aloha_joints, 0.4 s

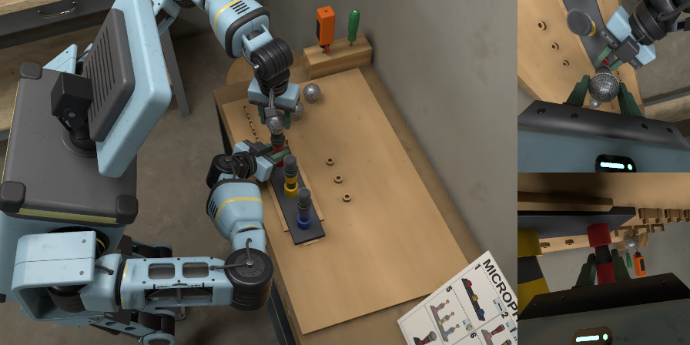R joints 108 8 -102 108 13 -62 86, 504 145 77, 70 56 -45, -63 78 -2, 28. L joints 150 30 -114 98 -63 81 -54, 501 142 202, 0 0 -100, -91 41 0, 50. Torso joints 406. Base. Camera 430 -739 1291, 1 56 -83, 99 -11 -6
[2.614, 0.521, -1.981, 1.706, -1.091, 1.416, -0.951, 0.45, 1.887, 0.148, -1.785, 1.889, 0.225, -1.075, 1.500, 0.25, 0.406, 0.000, 0.000, 0.000]

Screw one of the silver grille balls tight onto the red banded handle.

[2.578, 0.527, -1.996, 1.730, -1.128, 1.378, -0.935, 0.36, 1.887, 0.148, -1.786, 1.888, 0.226, -1.074, 1.501, 0.16, 0.406, 0.000, 0.000, 0.000]
